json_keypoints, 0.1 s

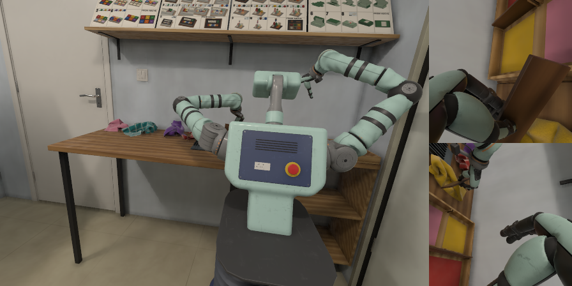R 456 -153 1134, 46 -17 -87, 57 81 15, 81, tips 13 -10 103, 18 89 104, 3 90 105. L 615 160 914, 23 30 -93, -81 58 -1, 1, tips 12 -31 104, 18 -44 106, 4 -45 105. Base. Camera -656 111 1158, 95 13 -27, 15 -99 6
{"right": {"points": [401.1, -132.7, 1239.2, 427.1, -193.1, 1126.9, 484.9, -112.0, 1141.8], "thumb": [12.6, -10.3, 103.3], "index": [17.8, 89.0, 104.3], "middle": [3.4, 89.5, 105.3]}, "left": {"points": [588.0, 123.8, 1025.6, 606.7, 166.1, 914.4, 624.0, 153.7, 914.6], "thumb": [12.0, -30.6, 103.8], "index": [17.5, -43.6, 105.5], "middle": [4.1, -45.4, 105.2]}, "base": [0.0, 0.0, 0.000]}

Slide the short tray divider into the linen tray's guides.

{"right": {"points": [401.1, -132.9, 1239.2, 427.2, -193.2, 1126.9, 484.8, -112.1, 1141.8], "thumb": [12.6, -10.2, 103.3], "middle": [3.4, 89.4, 105.3]}, "left": {"points": [606.6, 88.0, 1026.4, 620.1, 132.3, 915.3, 637.8, 123.0, 915.5], "thumb": [14.0, -42.6, 99.6], "index": [17.3, -34.1, 101.6], "middle": [4.1, -41.5, 103.3]}, "base": [0.0, 0.2, 0.000]}
